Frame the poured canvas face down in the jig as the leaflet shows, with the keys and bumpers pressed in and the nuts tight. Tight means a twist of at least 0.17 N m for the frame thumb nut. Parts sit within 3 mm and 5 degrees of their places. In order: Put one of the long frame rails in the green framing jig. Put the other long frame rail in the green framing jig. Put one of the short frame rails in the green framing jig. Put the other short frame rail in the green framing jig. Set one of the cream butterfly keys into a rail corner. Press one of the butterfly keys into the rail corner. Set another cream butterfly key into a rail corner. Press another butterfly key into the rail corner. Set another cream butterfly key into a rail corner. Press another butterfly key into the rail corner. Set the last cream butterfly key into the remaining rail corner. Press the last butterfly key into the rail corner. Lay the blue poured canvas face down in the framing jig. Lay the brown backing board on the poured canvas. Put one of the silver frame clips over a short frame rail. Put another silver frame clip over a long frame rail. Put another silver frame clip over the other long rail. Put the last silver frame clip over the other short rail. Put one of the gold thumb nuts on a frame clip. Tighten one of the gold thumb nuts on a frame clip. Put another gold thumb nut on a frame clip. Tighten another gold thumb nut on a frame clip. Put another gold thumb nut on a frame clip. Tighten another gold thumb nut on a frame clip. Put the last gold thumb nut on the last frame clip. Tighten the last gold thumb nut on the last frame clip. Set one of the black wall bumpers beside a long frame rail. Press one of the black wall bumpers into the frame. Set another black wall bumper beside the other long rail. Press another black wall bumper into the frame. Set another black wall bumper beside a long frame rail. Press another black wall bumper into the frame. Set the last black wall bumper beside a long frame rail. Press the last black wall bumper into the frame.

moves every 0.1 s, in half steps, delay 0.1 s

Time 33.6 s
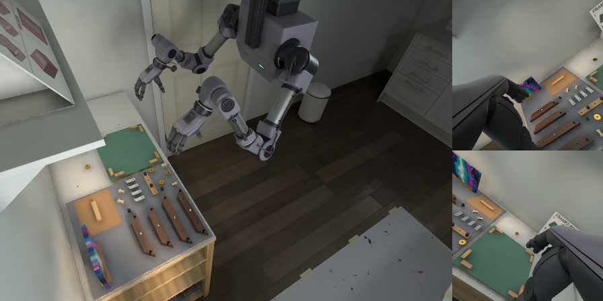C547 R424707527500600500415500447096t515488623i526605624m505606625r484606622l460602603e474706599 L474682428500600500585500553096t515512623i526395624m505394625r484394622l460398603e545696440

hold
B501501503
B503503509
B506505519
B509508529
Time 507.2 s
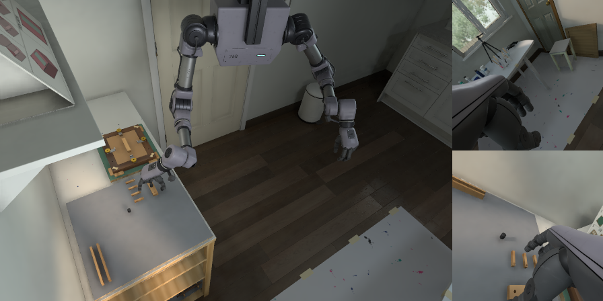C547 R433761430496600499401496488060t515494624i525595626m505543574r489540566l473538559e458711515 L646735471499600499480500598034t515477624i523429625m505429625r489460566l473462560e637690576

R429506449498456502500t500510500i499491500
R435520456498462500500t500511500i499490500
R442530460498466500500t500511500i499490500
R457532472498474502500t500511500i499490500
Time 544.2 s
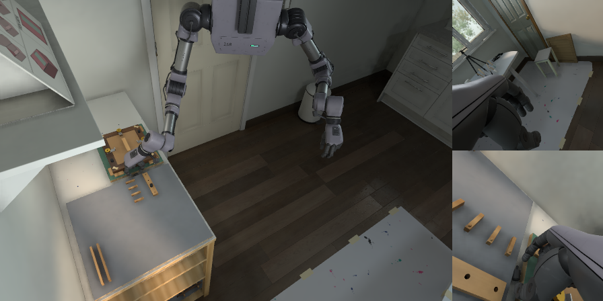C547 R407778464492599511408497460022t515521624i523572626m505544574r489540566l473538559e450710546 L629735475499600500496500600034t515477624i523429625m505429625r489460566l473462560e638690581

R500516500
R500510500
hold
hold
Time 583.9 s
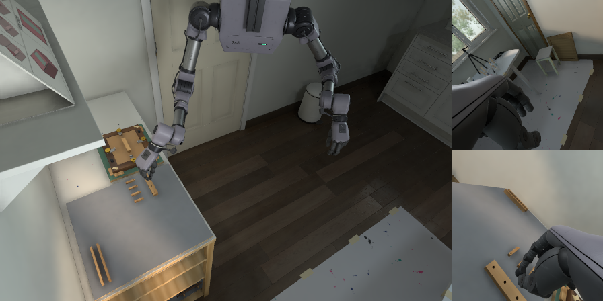C547 R428762447496600495436493424001t515534624i521556625m505544563r488542556l472539552e460710548 L638735480499600500497500600034t515477624i523429625m505429625r489460566l473462560e647690586

R483494568502512500500
R478498585502514498500
R477500591502514498500
R473500593502516500500
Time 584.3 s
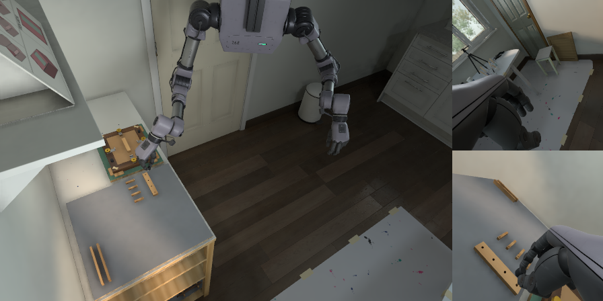C547 R425761462496600496429495430001t515534624i521556625m505545563r488542556l472539551e455710560 L638735480499600500497500600034t515477624i523429625m505429625r489460566l473462560e647690586

R473500595502516500500
R477500593502516498500
R479502595502516498500
R481510590502514500500
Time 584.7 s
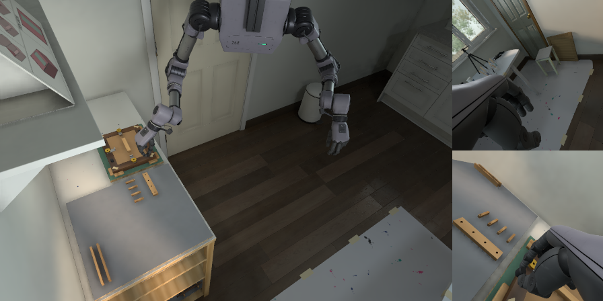C547 R419761482496600497421496439001t515534624i521556625m505545563r488542556l472539551e447706578 L638735480499600500497500600034t515477624i523429625m505429625r489460566l473462560e647690586

R482522584502512500500
R485530568502510500500
R489528547502508500500
R495522527
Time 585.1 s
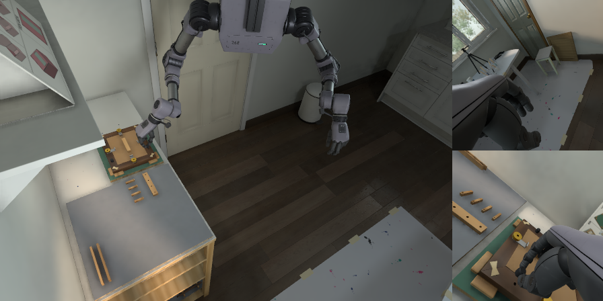C547 R416765499496600499416496446001t515534624i521556625m505545563r488542556l472539551e441700592 L638735480499600500497500600034t515477624i523429625m505429625r489460566l473462560e647690586

R497510510502502500500
hold
hold
hold
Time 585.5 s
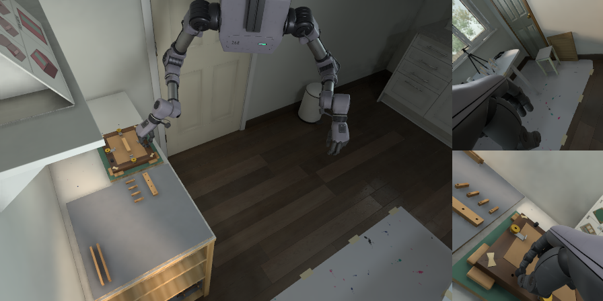C547 R415767501496600500415497447001t515534624i521556625m505545563r488542556l472539551e441699594 L638735480499600500497500600034t515477624i523429625m505429625r489460566l473462560e647690586

hold
R502502498498500500500
R502504498
R502504500
R500504500
R500506498
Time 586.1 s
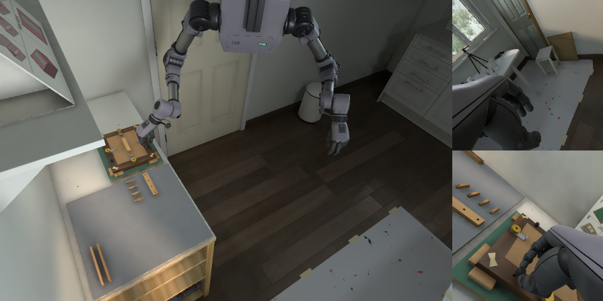C547 R415768501496600499415496447001t515534624i521556625m505545563r488542556l472539551e442700594 L638735480499600500497500600034t515477624i523429625m505429625r489460566l473462560e647690586

R500506498
R500506500
R498506500
hold
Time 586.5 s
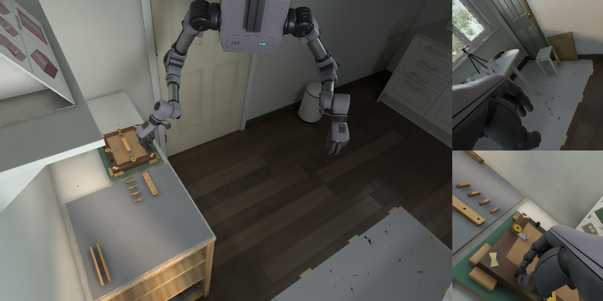C547 R415769501496600499415496447001t515534624i521556625m505545563r488542556l472539551e443700594 L638735480499600500497500600034t515477624i523429625m505429625r489460566l473462560e647690586

Rt504510497i499491497r500501499l500501499
hold
hold
R502496502
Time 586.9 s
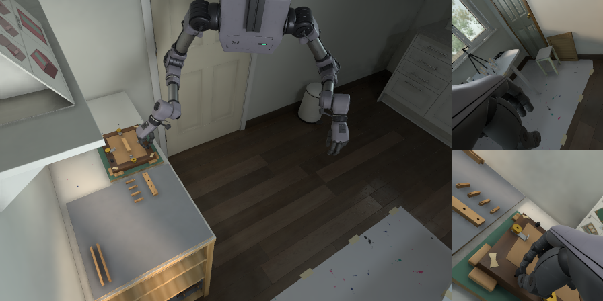C547 R415769500496600499415496447001t515534624i521556625m505545563r488543556l472540551e443700593 L638735480499600500497500600034t515477624i523429625m505429625r489460566l473462560e647690586

R502490502
R500490502
hold
hold
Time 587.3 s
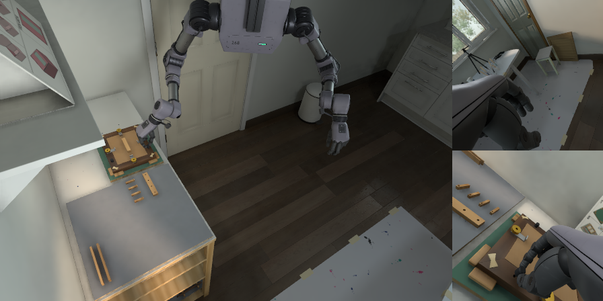C547 R415768501496600499415496447001t516534624i521557625m505545563r488543555l472540551e442699594 L638735480499600500497500600034t515477624i523429625m505429625r489460566l473462560e647690586

hold
R502502500498500500500
R502502502496500502500
R500504502
R498506500
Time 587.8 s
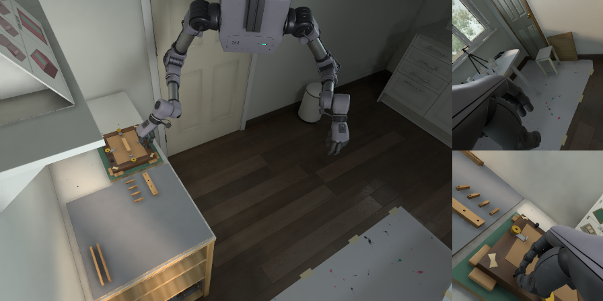C547 R415768501496600498415495447001t516534624i521557625m505545563r488543555l472540551e442699595 L638735480499600500497500600034t515477624i523429625m505429625r489460566l473462560e647690586

R500506498
R502506500
R502506502
R500508500t501510496
